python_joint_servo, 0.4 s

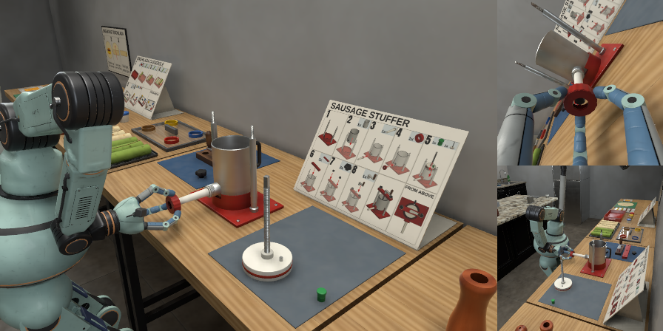R joints 84 65 142 94 97 -27, 223 -232 63, 100 0 -6, -6 -1 -100, 44, tips 0 -30 146, 27 16 146, -25 15 146. Torso joints 277. Base. Camera -178 -1087 566, 56 73 -40, 78 -62 -3
arm.servo_j([1.462, 1.133, 2.479, 1.639, 1.686, -0.477])
arm.gripper.move(0.044)
arm.move_thumb(0.000, -0.030, 0.146)
arm.move_index(0.027, 0.016, 0.146)
arm.move_middle(-0.025, 0.015, 0.146)
torso.move(0.277)
base.move(0.000, 0.000, 0.000)

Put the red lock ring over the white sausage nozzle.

arm.servo_j([1.419, 1.128, 2.476, 1.681, 1.706, -0.468])
arm.gripper.move(0.030)
arm.move_thumb(0.000, -0.010, 0.138)
arm.move_index(0.002, 0.000, 0.134)
arm.move_middle(-0.001, 0.002, 0.134)
